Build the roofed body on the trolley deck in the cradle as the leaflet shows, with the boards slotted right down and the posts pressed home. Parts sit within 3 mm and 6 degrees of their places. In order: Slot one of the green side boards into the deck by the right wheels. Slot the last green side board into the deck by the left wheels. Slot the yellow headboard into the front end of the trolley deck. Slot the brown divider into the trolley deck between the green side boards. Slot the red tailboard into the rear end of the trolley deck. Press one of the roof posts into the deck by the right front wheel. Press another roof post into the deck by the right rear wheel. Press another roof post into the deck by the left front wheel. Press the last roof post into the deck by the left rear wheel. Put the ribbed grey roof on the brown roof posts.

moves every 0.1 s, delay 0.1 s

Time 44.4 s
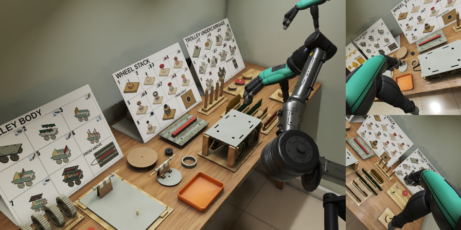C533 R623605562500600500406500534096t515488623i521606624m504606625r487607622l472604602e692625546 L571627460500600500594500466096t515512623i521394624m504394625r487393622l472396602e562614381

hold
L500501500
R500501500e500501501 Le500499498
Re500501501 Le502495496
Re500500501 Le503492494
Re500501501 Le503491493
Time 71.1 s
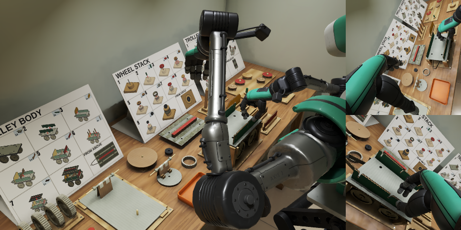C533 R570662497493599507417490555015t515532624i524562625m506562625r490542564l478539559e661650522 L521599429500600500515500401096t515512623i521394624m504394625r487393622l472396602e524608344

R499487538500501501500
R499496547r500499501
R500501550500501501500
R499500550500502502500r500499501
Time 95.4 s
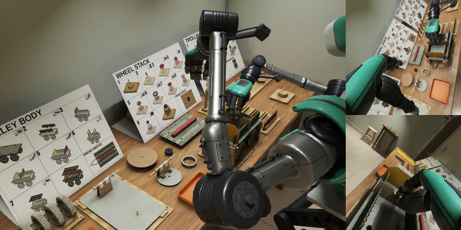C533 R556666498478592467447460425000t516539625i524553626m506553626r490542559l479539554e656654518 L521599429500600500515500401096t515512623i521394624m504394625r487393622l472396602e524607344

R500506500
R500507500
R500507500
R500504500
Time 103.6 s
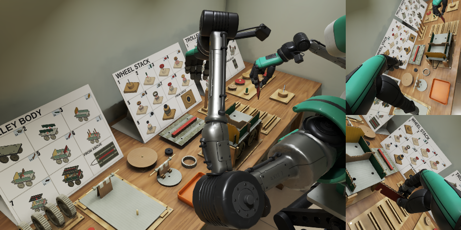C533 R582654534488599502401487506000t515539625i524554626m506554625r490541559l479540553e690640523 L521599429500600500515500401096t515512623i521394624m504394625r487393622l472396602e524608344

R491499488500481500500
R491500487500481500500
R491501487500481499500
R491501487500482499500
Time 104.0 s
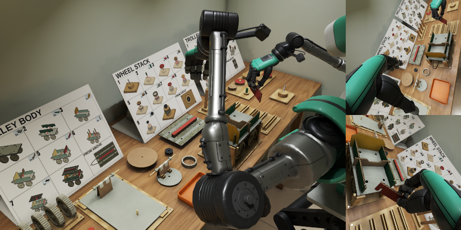C533 R578654528488599498403488477000t515539625i524554626m506554625r490541559l479540553e683641525 L521599429500600500515500401096t515512623i521394624m504394625r487393622l472396602e524608344

R491500487500482500500
R491500487500481500500
R491500488500481499500
R491500488500481499500
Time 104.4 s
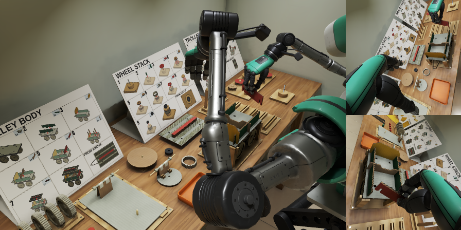C533 R575654523489599496412489453000t515539625i524554626m506554625r490541559l479540553e676642525 L521599429500600500515500401096t515512623i521394624m504394625r487393622l472396602e524608344

R491501487500482500500
R491500487500482500500
R491500488501482499500
R492505489500484499500
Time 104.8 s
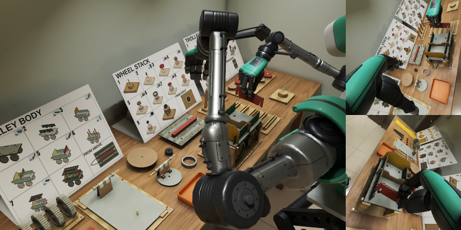C533 R571654518492599493429489431000t515539625i524554626m506554625r490541559l479540553e666643526 L521599429500600500515500401096t515512623i521394624m504394625r487393622l472396602e524608344

R494509491500488500500
R497509495500493500500
R499507499
R500504500t500508498
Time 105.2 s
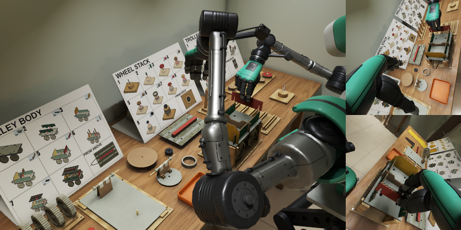C533 R569657515493600492440490420000t515539625i524554626m506554625r490541559l479540553e659643525 L521599429500600500515500401096t515512623i521394624m504394625r487393622l472396602e524608344

hold
hold
hold
Rl501499500
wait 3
R500500500
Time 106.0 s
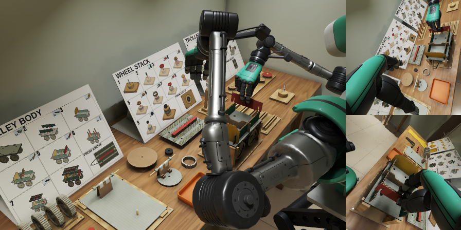C533 R569658515493599492440490421000t515539625i524554626m506554626r490541559l479540553e659644525 L521599429500600500515500401096t515512623i521394624m504394625r487393622l472396602e524608344

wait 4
R501503499501499500500
R501506499502499499500e503498501
R501508500
R501509500501500500500
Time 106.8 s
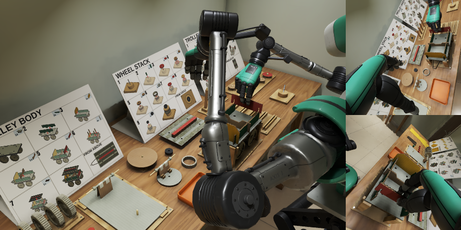C533 R569660514494600494441492420000t515539625i524554626m506554626r490541559l479540553e660643525 L521599429500600500515500401096t515512623i521394624m504394625r487393622l472396602e524608344

R501511500
R500510501
R500507501
R500505500
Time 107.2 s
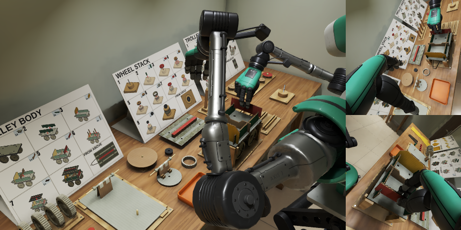C533 R569664515494600495441492420000t515539625i524554626m506554626r490541559l479540553e661645525 L521599429500600500515500401096t515512623i521394624m504394625r487393622l472396602e524608344

hold
hold
hold
R500502500
R500503500
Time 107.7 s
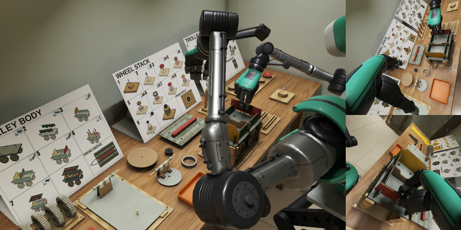C533 R569665515494600495441492420000t515539625i524554626m506554626r490541559l479540553e661645524 L521599429500600500515500401096t515512623i521394624m504394625r487393622l472396602e524608344

R500504499
R500504499
R500505500
R500506500
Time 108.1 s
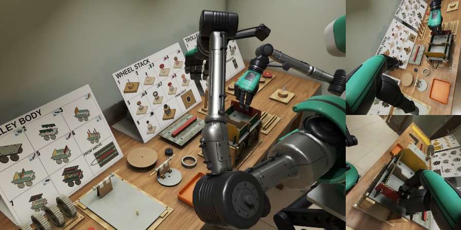C533 R569667514494600495441492420000t515539625i524554626m506554626r490541559l479540553e661646524 L521599429500600500515500401096t515512623i521394624m504394625r487393622l472396602e524608344

R500507500
R501508500
hold
R500502500
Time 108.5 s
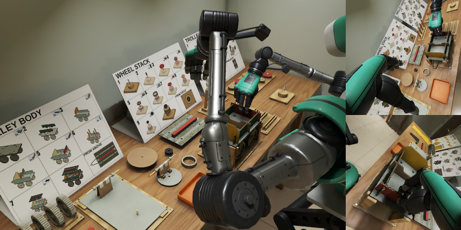C533 R569670515494600495441492420000t514539625i524554626m506554625r490541559l479540553e662647523 L521599429500600500515500401096t515512623i521394624m504394625r487393622l472396602e524607344

R500502500
hold
Rt500506498i499497499m500497499
Rt500502500i500499500m500499500
Rt500499500i500501500m500501500
Rt500499500i500501500m500501500
Rt500498500i500502500m500502500
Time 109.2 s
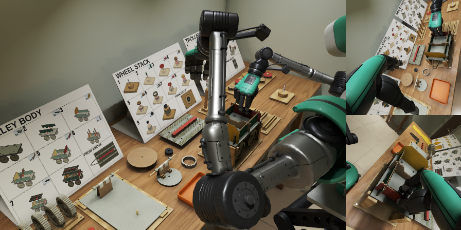C533 R569671514494600495441492420002t514538625i524555626m506555626r490541559l479540553e662647523 L521599429500600500515500401096t515512623i521394624m504394625r487393622l472396602e524608344

Rt500498500i500503500m500503500
Rt500494500i500506500m500506500r500500501l500500501
Rt501490500i500510500m500510500r500498503l500500503
Rt501491499i500510500m500509500r500498503l500499503
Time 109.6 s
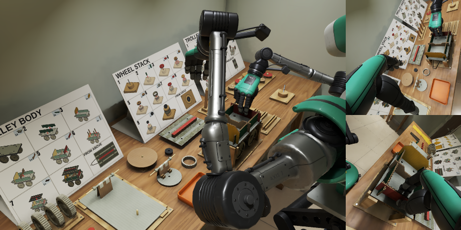C533 R569671515494600495441492420011t514534625i524559626m506559626r490541559l479540554e662647523 L521599429500600500515500401096t515512623i521394624m504394625r487393622l472396602e524608344

Ri500506500r500498503l500500504
Rr500500502
Rr500500502l500500502
R500497500r500500502l500500502
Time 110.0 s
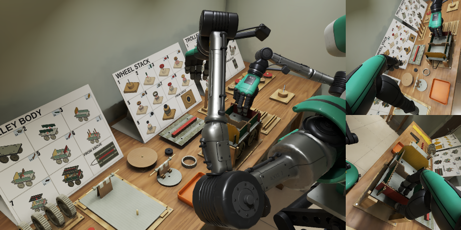C533 R569671515494600495441492420026t515526624i524567626m506567626r491539563l479539558e662647523 L521599429500600500515500401096t515512623i521394624m504394625r487393622l472396602e524608344

R500484500
R500470501r500501501
R498468511500505500500r500501501
R496474522499511500500
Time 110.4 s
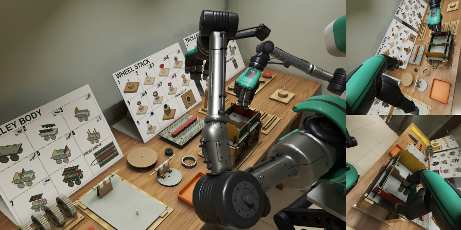C533 R569662515494600495440492420026t515526624i524567626m506567626r491540565l478539560e661645524 L521599429500600500515500401096t515512623i521394624m504394625r487393622l472396602e524608344

R495485532499515500500
R495494539499517500500
R494498541499518500500
R494500541499519500500
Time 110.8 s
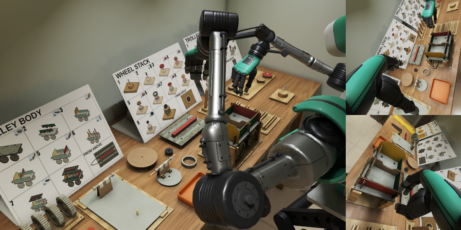C533 R567657530493600495423491437026t515526624i524567626m506567626r491540565l479539560e660641526 L521599429500600500515500401096t515512623i521394624m504394625r487393622l472396602e524608344

R494499540499519501500
R494498541500519501500
R494499541500519500500e498490503
R494499540499519500500
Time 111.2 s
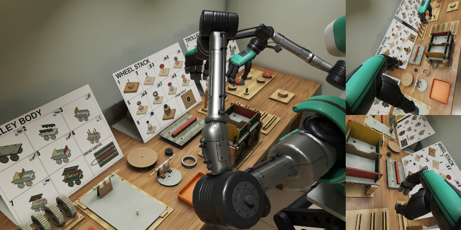C533 R564656548491599495408490461026t515526624i524567626m506567626r491540565l479539560e659638527 L521599429500600500515500401096t515512623i521394624m504394625r487393622l472396602e524608344

R494499541499519500500
R494499541500519500500
R494499540500519501500
R494499540500519501500
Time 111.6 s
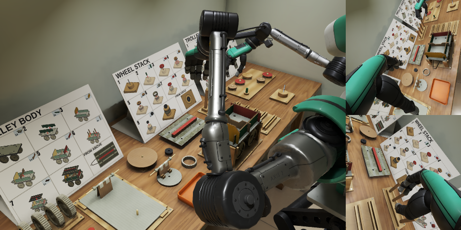C533 R561656568489599495401489493026t515526624i524567626m506567626r491540565l479539560e655633528 L521599429500600500515500401096t515512623i521394624m504394625r487393622l472396602e524607344

R493499541500519500500
R493501540500519500500
R493508537500517500500
R494516532500515500500
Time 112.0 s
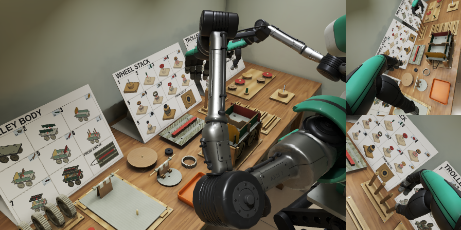C533 R558657586489599497403490520026t515526624i524567626m506567626r491540565l479539560e646627527 L521599429500600500515500401096t515512623i521394624m504394625r487393622l472396602e524607344

R495521521501510500500
R498523509501505500500
R499515503
hold
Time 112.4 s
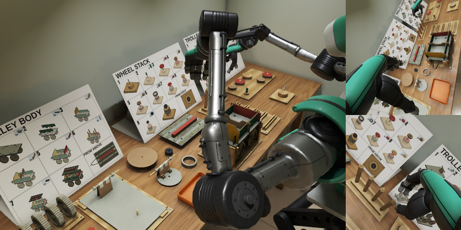C533 R557665591489599497405490530026t515526624i524567626m506567626r491540565l479539560e642627526 L521599429500600500515500401096t515512623i521394624m504394625r487393622l472396602e524607344

hold
R500500499501500500500
hold
hold
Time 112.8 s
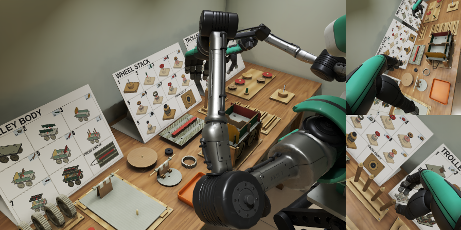C533 R557666591488599499405489529026t515526624i524567626m506567626r491540565l479539560e642628526 L521599429500600500515500401096t515512623i521394624m504394625r487393622l472396602e524607344

R500507500
R500514500
R499518501
R499519501
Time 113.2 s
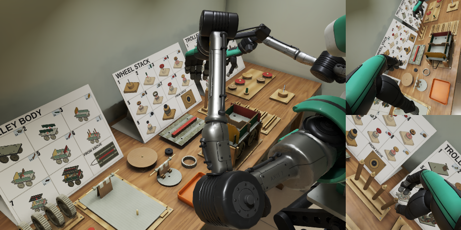C533 R557670592488599498405489529026t515526624i524567626m506567626r491540565l479539560e642629526 L521599429500600500515500401096t515512623i521394624m504394625r487393622l472396602e524607344

R500518500
R500516500
R500512500
R500508500
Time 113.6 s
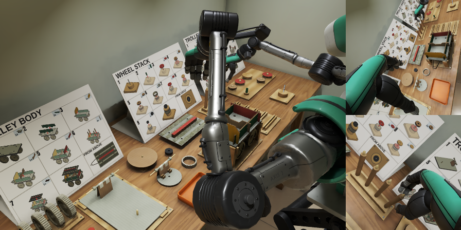C533 R556677592488599498405489529026t515526624i524567626m506567626r491540565l479539560e640631524 L521599429500600500515500401096t515512623i521394624m504394625r487393622l472396602e524607344

R501504500
hold
hold
Rt500502500i500496500m500496500
Rt500505500i500494500m500494500
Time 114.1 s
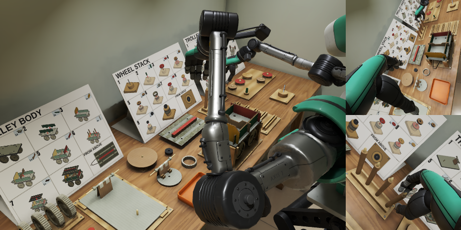C533 R557679592488599498405489529026t515526624i524567626m506567626r491540565l479539560e640632524 L521599429500600500515500401096t515512623i521394624m504394625r487393622l472396602e524607344

Ri500494499
Rt500504500i500493499m500494499
Rt500504500i500494500m500494500
Rt500504500m500495500
